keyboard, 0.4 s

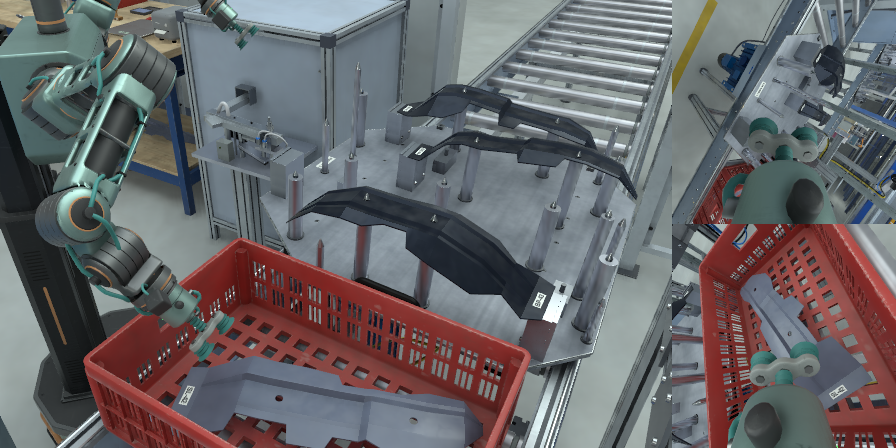R -178 618 611, 67 74 -9, -54 40 -74, 40. L -221 421 1475, 72 68 -12, 68 -73 -7, 40. Camera 1669, 0 56 83, 100 0 0

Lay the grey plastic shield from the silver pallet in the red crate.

R> d10 r46 s1 l4
